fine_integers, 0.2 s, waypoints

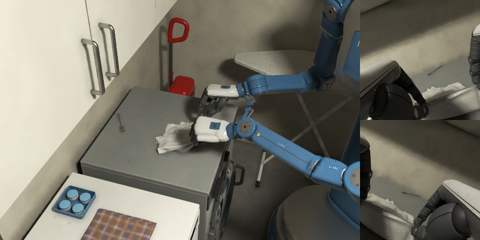R 583 -425 940, 47 -14 -87, 64 -62 45, 0, tips 22 58 176, 23 77 178, 9 65 88, -14 62 79, -31 59 72. L 682 -303 942, 13 -48 -87, -73 54 -41, 0, tips 22 -58 176, 23 -79 178, 9 -64 89, -15 -62 79, -31 -59 72. Camera 1300 740 2044, -35 -68 -64, -89 46 0
58274,-42512,93995,25044,11478,5489,0,2248,5787,17622,2306,7744,17786,915,6451,8841,-1422,6179,7893,-3131,5918,7204,68196,-30310,94216,12410,-26820,7747,0,2211,-5847,17589,2295,-7915,17769,892,-6418,8900,-1455,-6176,7903,-3149,-5936,7196

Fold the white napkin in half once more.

57020,-41617,92385,25456,11725,5402,0,2249,6987,17222,2550,6547,17377,903,6439,8921,-1459,6136,7894,-3064,5905,7243,66905,-29496,92608,12367,-26873,7055,0,2311,-7347,17089,2595,-6415,17269,884,-6421,8917,-1493,-6174,7880,-3076,-5919,7190
